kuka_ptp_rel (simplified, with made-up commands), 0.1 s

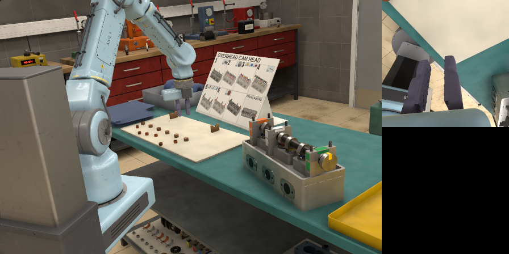R joints -7 33 -21 109 4 48 107, 533 -68 145, 0 0 -100, 60 -80 0, 20. Torso joints 504. Base. Camera -688 -627 535, 87 39 -32, 38 -92 -9

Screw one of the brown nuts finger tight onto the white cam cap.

PTP_REL {A1 -0.01, A2 1.98, A3 2.00, A4 -1.31, A5 -0.38, A6 -1.06, A7 1.26}
